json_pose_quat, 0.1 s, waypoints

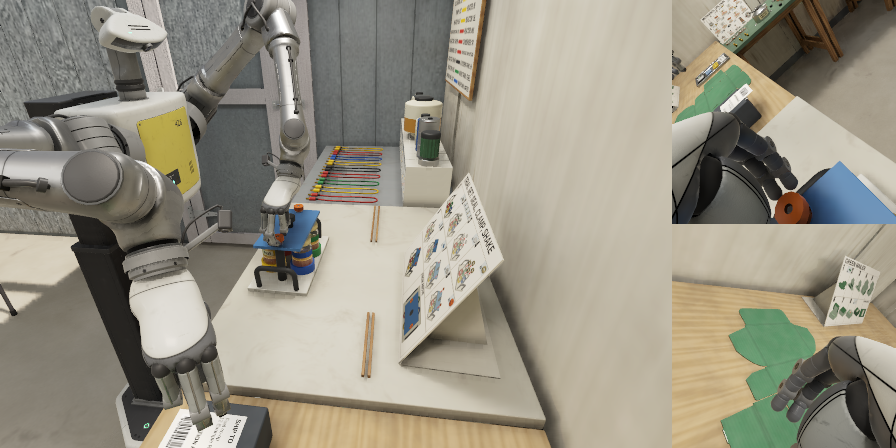R 486 -601 219, 0 0 -100, 57 -82 0, 40, tips 14 23 134, 26 79 135, 7 78 135, -11 44 71. L 420 -99 145, 1 -1 -100, 18 98 0, 35, tips 14 -25 134, 26 -76 136, 7 -76 135, -11 -44 69. Base. Camera 686 -865 583, -13 88 -46, 99 14 -2
{"right": {"position": [0.486, -0.601, 0.219], "rotation": [0.002, -0.954, -0.300, 0.000], "gripper": 0.040, "thumb": [0.014, 0.023, 0.134], "index": [0.026, 0.079, 0.135], "middle": [0.007, 0.078, 0.135], "ring": [-0.011, 0.044, 0.071]}, "left": {"position": [0.420, -0.099, 0.145], "rotation": [0.005, 0.092, 0.996, -0.003], "gripper": 0.035, "thumb": [0.014, -0.025, 0.134], "index": [0.026, -0.076, 0.136], "middle": [0.007, -0.076, 0.135], "ring": [-0.011, -0.044, 0.069]}, "base": [0.000, 0.000, 0.000]}

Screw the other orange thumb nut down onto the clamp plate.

{"right": {"position": [0.487, -0.601, 0.219], "rotation": [-0.002, -0.954, -0.300, -0.002], "gripper": 0.041}, "left": {"position": [0.419, -0.098, 0.144], "rotation": [0.007, -0.232, 0.973, -0.001], "thumb": [0.014, -0.026, 0.134], "ring": [-0.011, -0.043, 0.071]}}
